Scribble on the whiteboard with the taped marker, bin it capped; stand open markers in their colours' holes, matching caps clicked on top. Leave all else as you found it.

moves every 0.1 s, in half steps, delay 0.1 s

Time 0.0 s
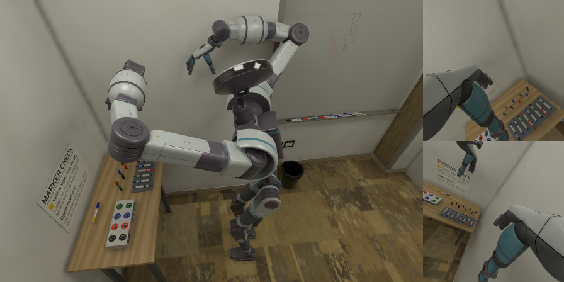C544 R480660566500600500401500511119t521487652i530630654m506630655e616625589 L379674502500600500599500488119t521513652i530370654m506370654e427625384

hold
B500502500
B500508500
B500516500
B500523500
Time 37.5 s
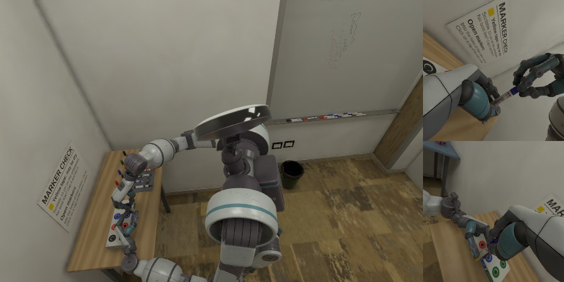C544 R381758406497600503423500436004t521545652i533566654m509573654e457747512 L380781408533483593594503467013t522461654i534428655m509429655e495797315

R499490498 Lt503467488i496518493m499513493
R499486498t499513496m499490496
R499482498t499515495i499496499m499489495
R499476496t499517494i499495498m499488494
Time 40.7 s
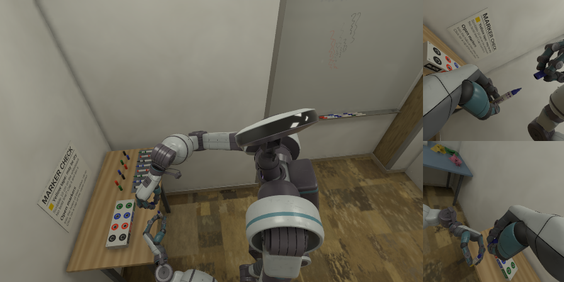C544 R427727387498600502425500434004t521545653i534565654m509573654e471735496 L427768391531483594595503469009t521459654i534429655m509429654e539796298

B440507506
B436507506
Ri499500500m499489495 B433507507
B432508507
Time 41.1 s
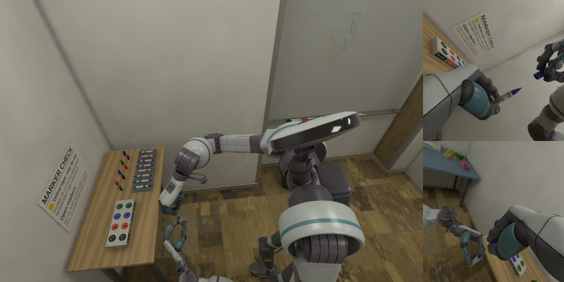C544 R453727379498600502426500433004t521545653i534565654m509573654e495735489 L453768383529483594596503471009t521459654i534429655m509429654e566796292

B430508507
B428508507
B427508507
B427508507
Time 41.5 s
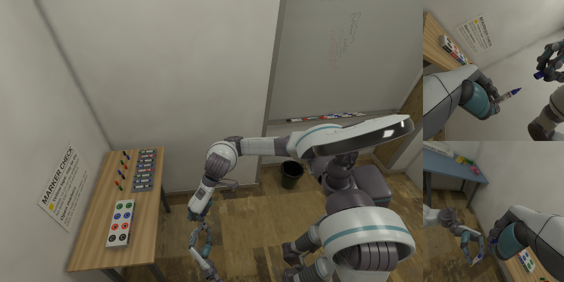C544 R484727370498600502427500431004t521545653i533566654m509573654e523735481 L484768374527483595596503473009t521459654i534429655m509429654e598797286

B427508508
B427508508
B427508508
B428508507
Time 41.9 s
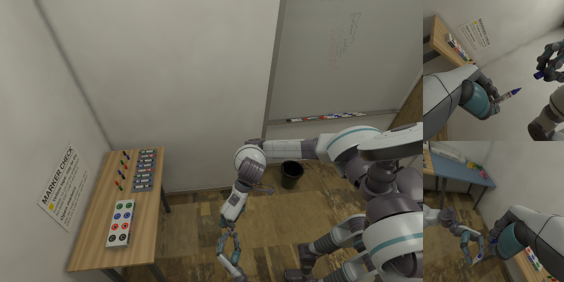C544 R516727362497600502429500430004t521545653i533566654m509573654e552735474 L515768366525483595597503475009t521459654i534429655m509429654e632797281

B429508507
B431508507
B433508507
B436507506
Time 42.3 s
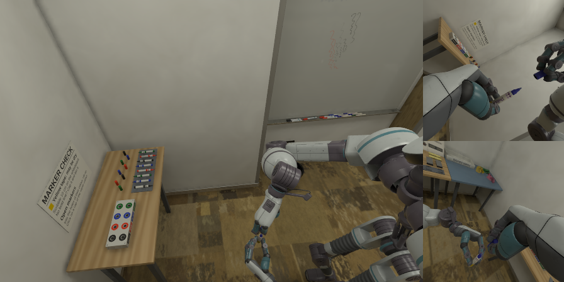C544 R547726355497600502431500428004t521545653i533566654m509573654e580735468 L546768359523483596597503477009t521459654i534429655m509429654e665797276

B439507506
B442506506
B445506506
B449506505
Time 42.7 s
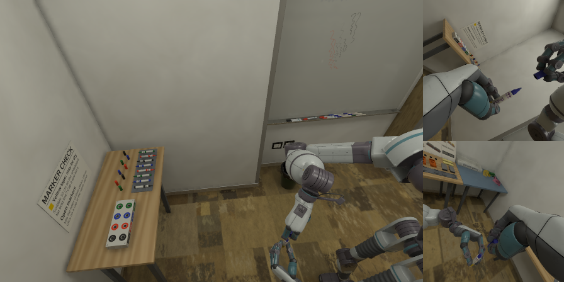C544 R574726350497600502432500427004t521545653i533566654m509573654e605735463 L573768354521483596598503479009t521459654i534429655m509429654e694797273

B453506505
B458505504
B462504504
B467503503
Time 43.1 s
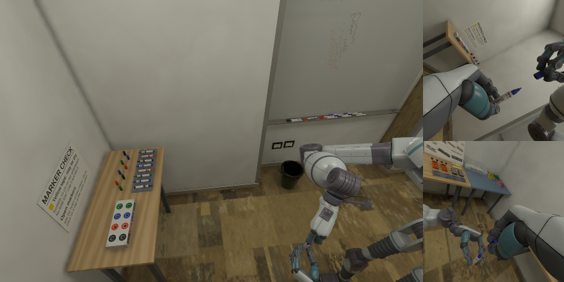C544 R594726345497600502433500426004t521545653i533566654m509573654e625735459 L593767350520483597598503481009t521459654i534429655m509429654e716797270

B472503503
B478503502
B483502502
B488501501
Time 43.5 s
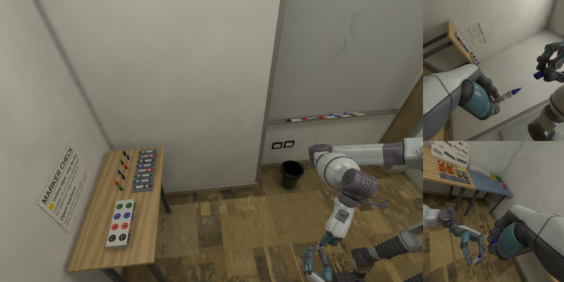C544 R605726344497600502434500425004t521545653i533566654m509573654e636735457 L604767348519483597598503481009t521459654i534429655m509429654e729797269

B493501501
B498500499
Lt506469488m498514493 B502498494
B506495488
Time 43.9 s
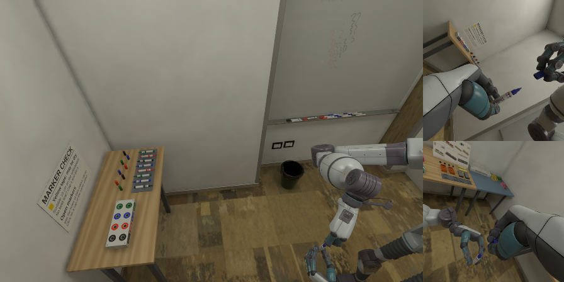C544 R608726344497600502433500425004t521545653i533566654m509573654e640735457 L607768348519483597598503481009t521459654i534429655m509429654e733797269

B509492480
B511489473
B513486466
B516483460
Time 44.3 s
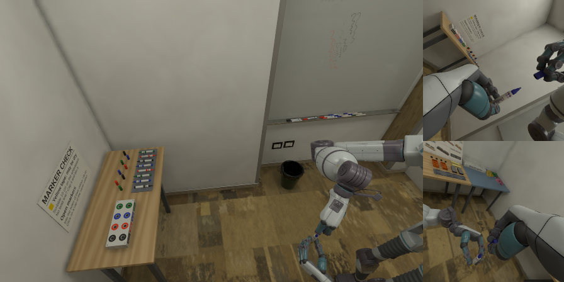C544 R603727357497600503429500430004t521545653i533566654m509573654e642734466 L602768361525483595597503475009t522459654i534429655m508429654e724796273

B519481454
B521478449
B523476443
B525474438
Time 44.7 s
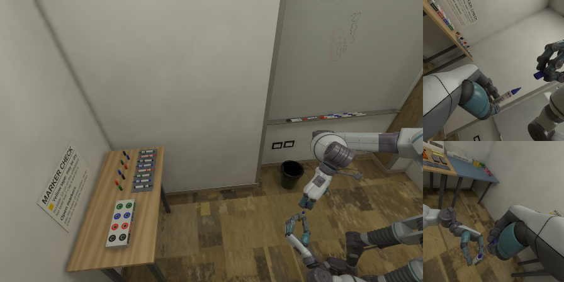C544 R596727386498600503419500441004t521545653i533566654m509573654e650735487 L596768390539483591592503461009t522459654i534429655m508429654e705797285

B526472433
B528470429
B529468425
B531466422
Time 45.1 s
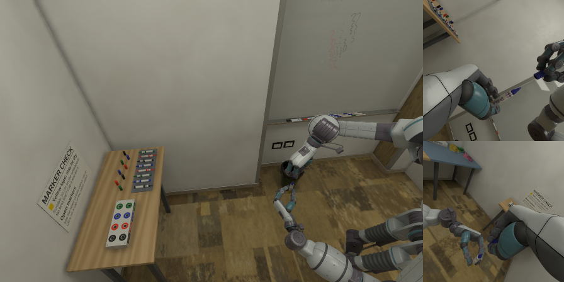C544 R594727429498600503409500459004t521545653i533566654m509573654e667735516 L595768433557483581582503443009t522459654i534429655m508429654e681797307

B532465420
B532465418
B532465417
B532464416
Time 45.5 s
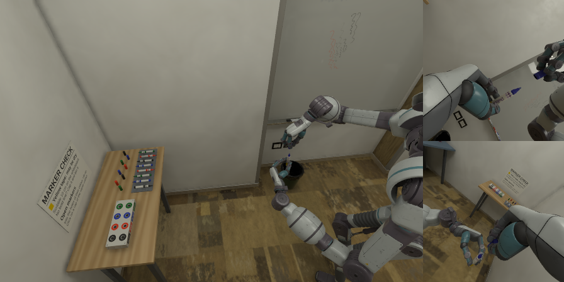C544 R603727479499600503402500482004t521545653i533566654m509573654e695735545 L605768483575483564565503424009t522459654i534429655m508429654e658797339

B533464416
B533464416
B532465418
B531465420
